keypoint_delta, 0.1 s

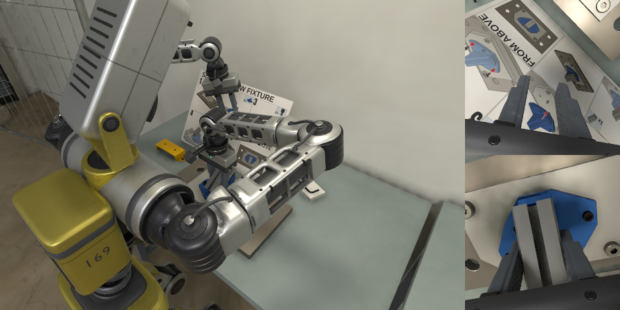R -51 609 636, 1 100 1, -76 0 65, 40. L -17 490 845, 25 97 -4, -95 25 20, 30. Base. Camera 713, -1 63 78, 100 1 0

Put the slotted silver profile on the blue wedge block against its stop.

R500505500470500526530500474 L500500500500500500500500500 B500500500
